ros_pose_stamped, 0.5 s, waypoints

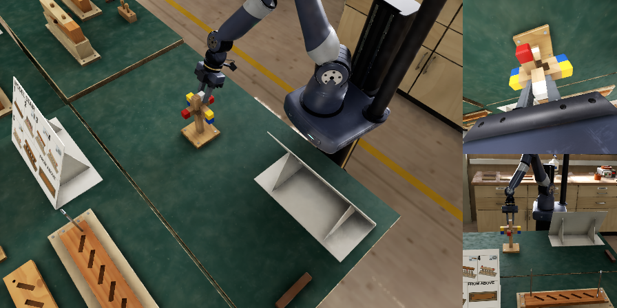R 426 -256 978, 42 7 -90, -14 99 1, 25. Base. Camera 811 547 1902, -30 -47 -83, -84 54 0
pose: {position: {x: 0.4259, y: -0.2563, z: 0.9779}, orientation: {x: -0.070, y: 0.973, z: 0.018, w: 0.218}}
gripper: {position: 0.0252}
base: {forward: 0.0000, left: 0.0000, turn_left: 0.000}

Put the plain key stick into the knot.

pose: {position: {x: 0.4263, y: -0.2563, z: 0.9776}, orientation: {x: -0.069, y: 0.973, z: 0.017, w: 0.217}}
gripper: {position: 0.0482}
base: {forward: 0.0000, left: 0.0001, turn_left: 0.000}
